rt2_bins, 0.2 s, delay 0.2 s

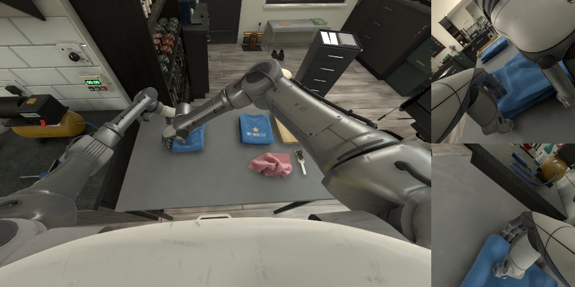R 549 189 20, 0 -13 -99, 0 99 -13, 56, tips 13 14 134, 25 87 135, 6 86 135, -11 87 131. L 676 182 20, 0 -12 -99, 0 99 -12, 55, tips 13 -16 134, 25 -87 136, 7 -87 135, -11 -87 132. Base. Camera 126 -2 683, 54 -3 -84, -5 -100 0

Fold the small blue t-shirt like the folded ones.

0 128 127 128 126 128 128 143 128 129 128 128 126 128 128 126 128 128 125 128 128 126 128 126 128 128 145 128 127 128 128 130 128 128 131 128 128 130 128 128 128 128
